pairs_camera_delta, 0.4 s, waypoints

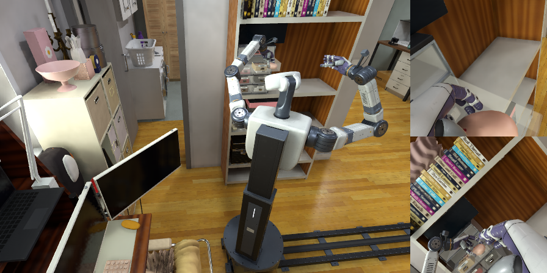R 647 -409 1218, -85 -23 48, 51 -59 62, 96, tips 15 -12 123, 21 106 124, 4 106 125, -13 107 122, -28 104 102. L 490 -537 1673, 29 88 38, -51 48 -71, 69, tips 15 -5 124, 24 -89 125, 6 -89 125, -10 -41 64, -22 -40 56. Base. Camera 1118, 0 -82 -58

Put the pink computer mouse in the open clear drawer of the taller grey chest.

R: position x=+0 y=+0 z=-1 | L: position x=-1 y=-38 z=-34 grip=-1 thumb thumb_x=+0 thumb_y=+0 thumb_z=+0 index index_x=+0 index_y=-1 index_z=+0 middle middle_x=+0 middle_y=+0 middle_z=+0 ring ring_x=+0 ring_y=+0 ring_z=+2 little little_x=+0 little_y=+0 little_z=+3 | base forward=+0 left=+0 turn_left=+0.0
